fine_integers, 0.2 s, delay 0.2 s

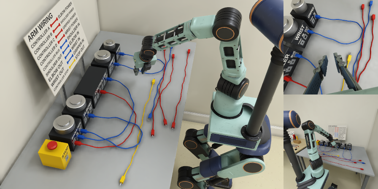R 484 -102 95, 27 -41 -87, -84 -54 0, 25. Base. Camera 188 1059 1055, 17 -71 -68, -97 -24 0
48351,-10244,9492,24782,-13514,6583,2491,0,0,0

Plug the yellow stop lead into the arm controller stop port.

43627,-11967,7973,21830,-16884,5802,2492,2,1,0
